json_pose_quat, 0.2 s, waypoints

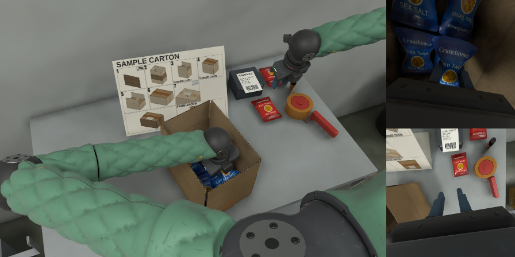R 661 -218 281, 26 0 -97, 0 -100 0, 31. L 509 49 113, 3 -24 -97, 14 -96 24, 34. Base. Camera 22 385 1110, 55 -25 -80, -39 -92 2
{"right": {"position": [0.661, -0.218, 0.281], "rotation": [0.001, 0.992, -0.002, 0.129], "gripper": 0.031}, "left": {"position": [0.509, 0.049, 0.113], "rotation": [0.121, 0.990, 0.074, 0.007], "gripper": 0.034}, "base": [0.000, 0.000, 0.000]}

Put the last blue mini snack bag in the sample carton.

{"right": {"position": [0.661, -0.218, 0.282]}, "left": {"position": [0.506, 0.044, 0.081], "rotation": [0.122, 0.990, 0.074, 0.009], "gripper": 0.033}}
